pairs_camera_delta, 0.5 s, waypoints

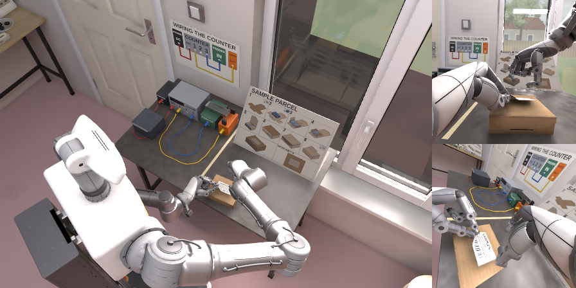R 68 148 1575, -17 50 85, -27 -85 45, 24, tips 15 23 123, 17 79 123, 7 47 80, -11 44 71. L -3 181 1579, 82 8 57, -9 100 -2, 0, tips 18 -44 133, 19 -54 135, 7 -48 67, -11 -46 60. Base. Camera 1463, -4 -57 -82

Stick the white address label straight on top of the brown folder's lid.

R: position x=-8 y=+16 z=+30 rotation rx=+1.4 ry=+6.4 rz=+8.7 grip=+1 thumb thumb_x=+0 thumb_y=+0 thumb_z=-1 index index_x=-1 index_y=+0 index_z=+0 middle middle_x=+0 middle_y=+0 middle_z=+0 ring ring_x=+0 ring_y=+0 ring_z=+0 | L: position x=+0 y=+0 z=+0 grip=+1 thumb thumb_x=+1 thumb_y=-33 thumb_z=-17 index index_x=+8 index_y=+39 index_z=-26 middle middle_x=+0 middle_y=+0 middle_z=+0 ring ring_x=+0 ring_y=+1 ring_z=+1 | base forward=+0 left=+0 turn_left=+0.0
